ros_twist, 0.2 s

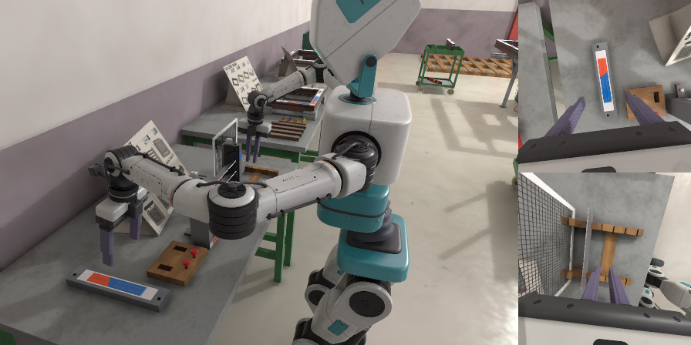R 468 -303 121, 8 1 -100, -100 1 -8, 19. L 580 399 173, 20 0 -98, 0 -100 0, 95. Base. Camera 47 966 772, 26 -84 -47, -95 -30 2

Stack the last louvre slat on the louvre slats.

right_twist: {linear: {x: 0.165, y: -0.064, z: -0.047}, angular: {x: 0.00, y: 0.00, z: 0.00}}
right_gripper: {position: 0.019}
left_twist: {linear: {x: 0.000, y: 0.000, z: 0.000}, angular: {x: 0.00, y: 0.00, z: 0.00}}
left_gripper: {position: 0.095}
cmd_vel: {linear: {x: 0.000, y: 0.000}, angular: {z: 0.00}}
